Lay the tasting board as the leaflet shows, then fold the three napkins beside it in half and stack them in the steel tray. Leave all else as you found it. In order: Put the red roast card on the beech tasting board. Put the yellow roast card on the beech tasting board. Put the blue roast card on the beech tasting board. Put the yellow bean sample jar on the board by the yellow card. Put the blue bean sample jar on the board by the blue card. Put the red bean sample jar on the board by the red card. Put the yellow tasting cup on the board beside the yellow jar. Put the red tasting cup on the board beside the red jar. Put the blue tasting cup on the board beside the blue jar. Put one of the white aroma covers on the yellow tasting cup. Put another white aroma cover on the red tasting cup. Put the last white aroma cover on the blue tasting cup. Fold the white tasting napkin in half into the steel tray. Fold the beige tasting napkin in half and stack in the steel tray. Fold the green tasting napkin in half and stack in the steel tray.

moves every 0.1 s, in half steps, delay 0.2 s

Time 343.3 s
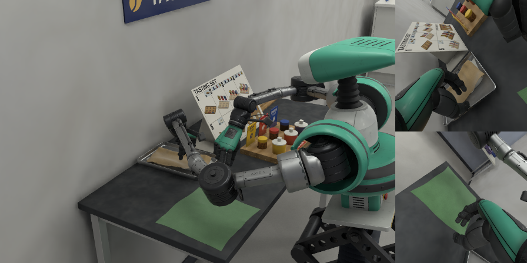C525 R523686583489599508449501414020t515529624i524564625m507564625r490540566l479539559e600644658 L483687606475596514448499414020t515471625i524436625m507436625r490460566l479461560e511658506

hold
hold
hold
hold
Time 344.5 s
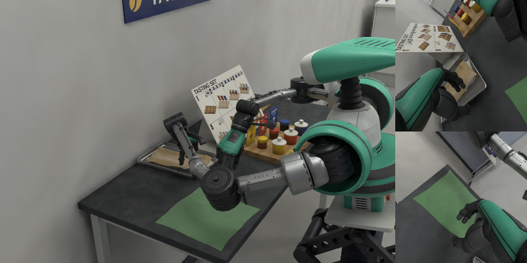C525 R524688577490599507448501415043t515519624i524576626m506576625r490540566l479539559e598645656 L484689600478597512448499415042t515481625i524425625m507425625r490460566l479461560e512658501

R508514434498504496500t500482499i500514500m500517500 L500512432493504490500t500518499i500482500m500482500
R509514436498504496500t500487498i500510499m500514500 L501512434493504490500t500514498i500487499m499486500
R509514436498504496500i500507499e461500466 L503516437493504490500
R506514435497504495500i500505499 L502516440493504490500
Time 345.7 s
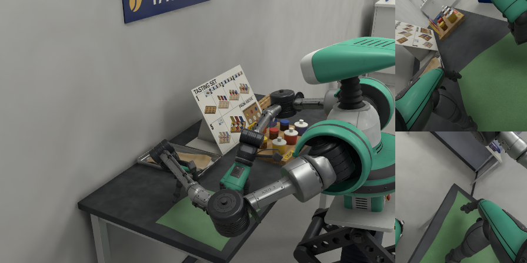C525 R526700538500600505442504418096t515488623i524604625m506606625r490540566l479539559e576650633 L485701563495600500441497419096t515512623i524394624m506394626r490460566l479461560e516661477

R499520498500500500500 L497520499
R502510499 L498510501
R500504500
L500500500
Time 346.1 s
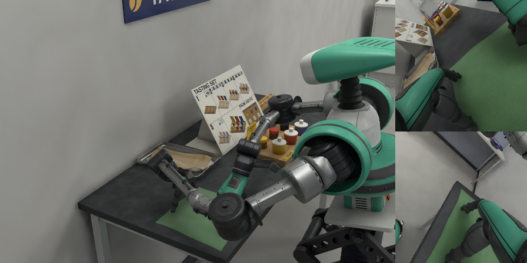C525 R525707536500600506442505418096t515488623i524604625m506606625r490540566l479539559e575654630 L483708561495600499441496419096t515512623i524394624m506394626r490460566l479461560e517663477

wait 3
R502498499
hold
R502498499
hold
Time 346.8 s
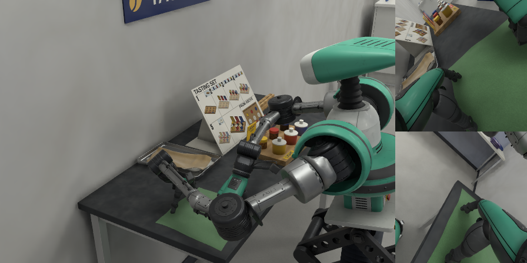C525 R525707536500600506443505418096t515488623i524604625m506606625r490540566l479539559e575654630 L483709561495600499441496419096t515512623i524394624m506394626r490460566l479461560e517663477

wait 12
R496502497 L496498497
R490504494 L491500496
R492504493 L491500496
R495504496 L495500496
L498500496
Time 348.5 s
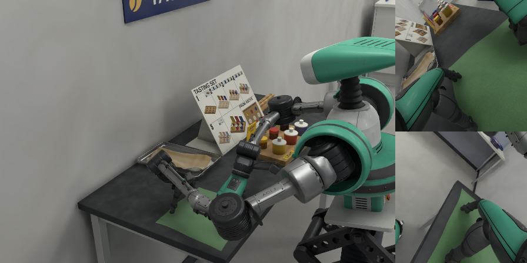C525 R524708535500600506442505418096t515488623i524604625m506606625r490540566l479539559e575654629 L482708561495600499441496419096t515512623i524394624m506394626r490460566l479461560e517663477

hold
hold
hold
hold
hold
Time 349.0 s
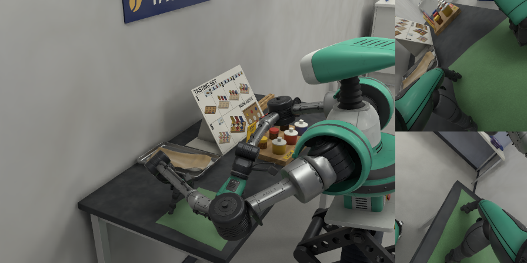C525 R523708535500600506443505418096t515488623i524604625m506606625r490540566l479539559e574654628 L481709560495600499441496419096t515512623i524394624m506393626r490460566l479461560e517663477

L502502499
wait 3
Lm501501499
R500500500
R500502500
hold
R501504502 L500502500m501501501
hold
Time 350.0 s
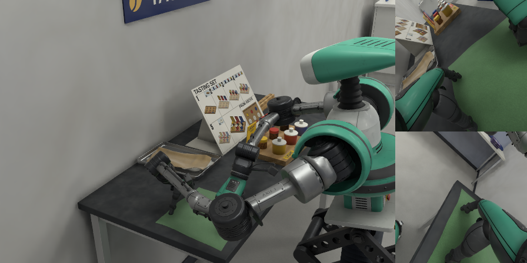C525 R523709535500600505443505418096t515488623i524604625m506606625r490540566l479539559e574654628 L482709560495600499442497419096t515512623i524394624m506394624r490460566l479461560e517663477

hold
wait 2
R501504502 L498502496
R503502505 L496502493
R506502508 L495502491
